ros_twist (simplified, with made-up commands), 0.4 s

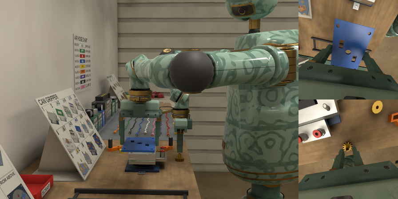R 303 -92 50, 0 0 -100, 3 -100 0, 25. L 426 200 148, 1 1 -100, -100 -4 -2, 92. Base. Camera 324 1140 384, 8 -99 -12, -100 -8 0

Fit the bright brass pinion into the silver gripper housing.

right_twist: {linear: {x: 0.001, y: 0.003, z: -0.051}, angular: {x: 0.00, y: 0.00, z: 0.00}}
right_gripper: {position: 0.025}
left_twist: {linear: {x: 0.000, y: 0.000, z: 0.000}, angular: {x: 0.00, y: 0.00, z: 0.00}}
left_gripper: {position: 0.081}
cmd_vel: {linear: {x: 0.000, y: 0.000}, angular: {z: 0.000}}
